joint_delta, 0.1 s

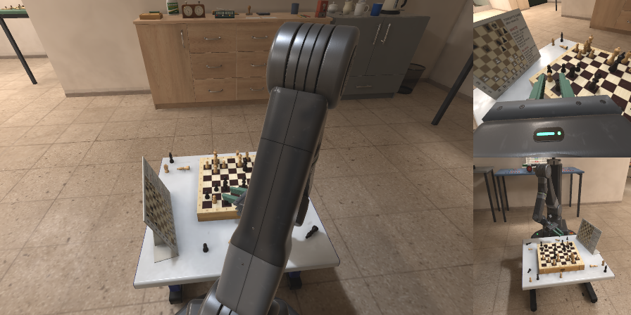R joints 28 35 116 88 66 31, 436 26 526, 59 72 -37, 77 -63 0, 28. Torso joints 20. Base. Camera -83 0 1075, 79 1 -61, 1 -100 0

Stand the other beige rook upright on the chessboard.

R550503544456497457500 B500500500
